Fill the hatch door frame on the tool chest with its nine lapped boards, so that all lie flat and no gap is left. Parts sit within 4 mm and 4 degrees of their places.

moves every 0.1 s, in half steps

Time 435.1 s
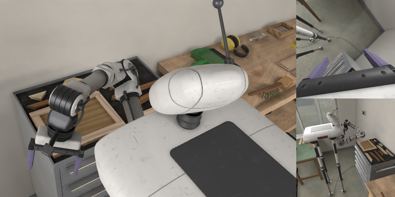C542 R457688378483596480402481496110e499667466

hold
B501498500
B504491500
B509482499
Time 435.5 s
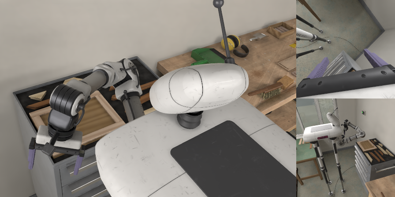C542 R458688380483596480402482496110e500667467

B514473499
B517467499
B519462499
B520460499
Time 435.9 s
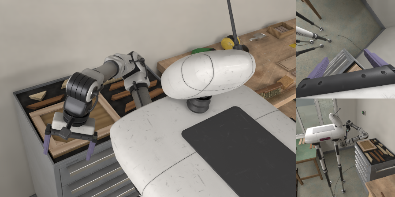C542 R465688394483596480402482496110e507667480

B520461499
B518464499
B515469499
B512476499
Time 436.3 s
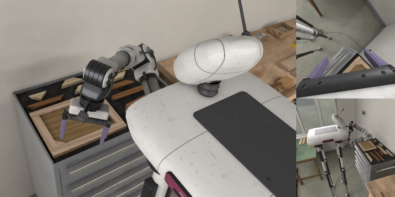C542 R473688409483596480402481496110e515667494

B508485499
hold
hold
hold
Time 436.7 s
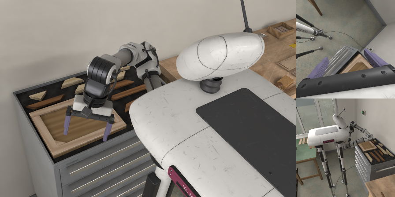C542 R474688411483596480402481496110e517667498

hold
hold
hold
hold
E503499
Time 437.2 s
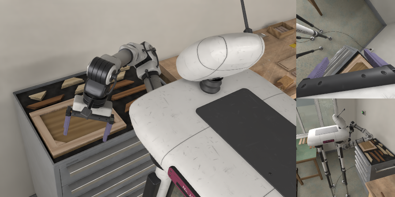C542 R474688411483596480402481496110e517667498

E520490
E545478
E564469
E564469
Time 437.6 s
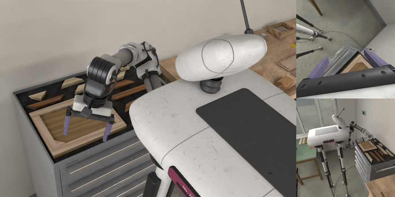C542 R474688411483596480402481496110e517667498

E544479
hold
hold
hold
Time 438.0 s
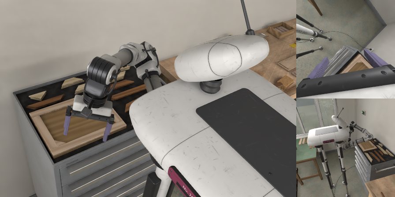C542 R474688411483596480402481496110e517667498

hold
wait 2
R496500512500508500460
R492502529498518499460
R486504549497532498460
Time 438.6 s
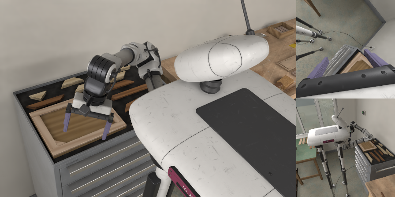C542 R473688415481596481402482505110e519667499

R482506565497546498500
R477510579497560498500
R475514585495570497465
R476516588494576498500
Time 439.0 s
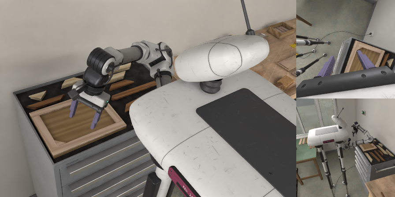C542 R469690431477596486412485546070e533668503

R475518585494580498500
R476520581496580499500
R478522577494580501500
R479524576493582503500
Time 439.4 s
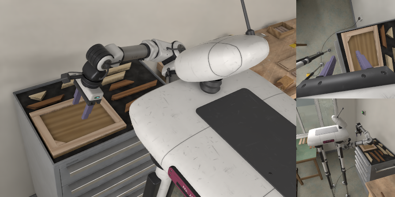C542 R464695447472596497451489586062e547665502

R479524576495582504500e541478490
R478526575495582504500e523488494
R479526573497582505500e506506502
R480526571495582507500e503502499
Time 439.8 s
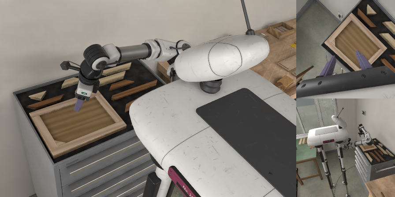C542 R460700462472595510507492599062e552663501

R480526571495582507500e494512505
R480528571498582506500e488504504
R480530568498582506500e481496499
R478530570500582507500e480492498
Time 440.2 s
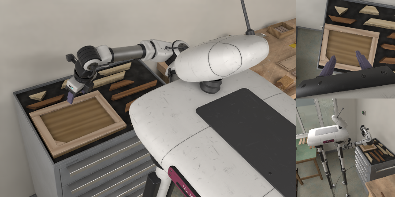C542 R456706477477595523560495580062e550663502

R478528570502582508500e469512506
R480530571503582507500e462512506
R480534571503582507500
R479534573504580508500
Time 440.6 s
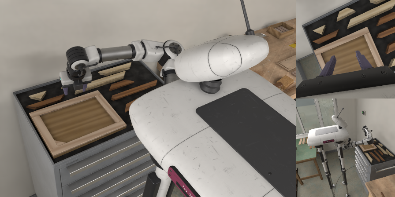C542 R452712491489593534594498534062e544664502

R479534573505580506500
R478534575505580506500
R477536576507578505500
R477538579507576505500
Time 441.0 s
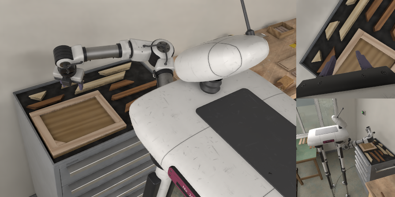C542 R448720507507592539598502479062e534664501

R478538582508576503500
R475540585506576502500
R474542587506572502500
R474542584506564502500
